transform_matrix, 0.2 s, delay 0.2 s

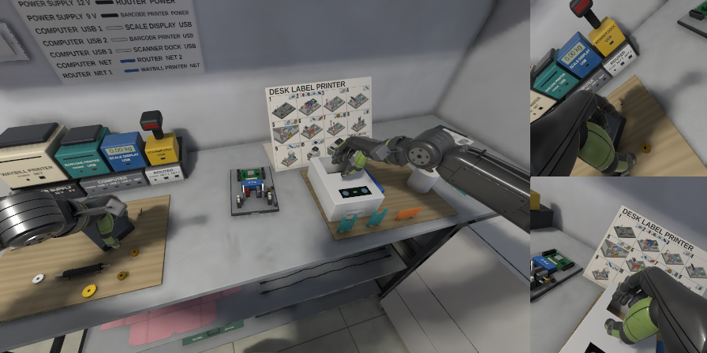R 575 -215 972, 16 31 -94, 91 32 26, 30, tips 15 24 124, 21 69 126, 4 69 125, -12 70 122, -28 72 109. L 397 350 923, 0 0 -100, -98 -22 0, 40, tips 15 -9 124, 15 -84 125, 6 -43 74, -9 -40 66, -21 -39 59. Base. Head 0 44. Camera 104 1 1380, 72 0 -69, 0 -100 0
right matrix: -0.385 0.909 0.162 0.575 0.894 0.323 0.311 -0.215 0.230 0.265 -0.937 0.972; gripper: 0.030; thumb: 0.015 0.024 0.124; index: 0.021 0.069 0.126; middle: 0.004 0.069 0.125; ring: -0.012 0.070 0.122; little: -0.028 0.072 0.109
left matrix: 0.216 -0.976 0.002 0.397 -0.976 -0.216 -0.004 0.350 0.004 -0.001 -1.000 0.923; gripper: 0.040; thumb: 0.015 -0.009 0.124; index: 0.015 -0.084 0.125; middle: 0.006 -0.043 0.074; ring: -0.009 -0.040 0.066; little: -0.021 -0.039 0.059
base: 0.000 0.000 0.000
head: 0.001 0.760

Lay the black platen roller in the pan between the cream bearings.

right matrix: -0.384 0.909 0.162 0.575 0.894 0.323 0.310 -0.215 0.229 0.264 -0.937 0.972; thumb: 0.015 0.024 0.125
left matrix: 0.229 -0.973 -0.004 0.351 -0.973 -0.229 0.001 0.427 -0.002 0.004 -1.000 0.898; index: 0.015 -0.085 0.125; middle: 0.006 -0.044 0.074; ring: -0.009 -0.040 0.065
head: 0.003 0.759
